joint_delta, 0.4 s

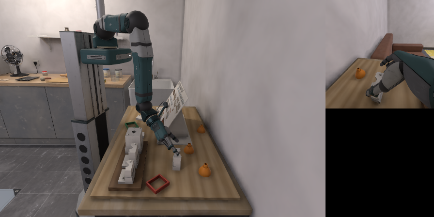R joints 37 83 96 -55 59, 543 -319 112, 70 11 -70, 17 -99 1, 57, tips 15 -2 125, 15 95 125, 6 43 74. Torso joints 960. Base. Camera 626 -952 528, -21 91 -36, 97 24 2

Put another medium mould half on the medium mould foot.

R501513489494514501t500499500i500500500m500500500 B500500500
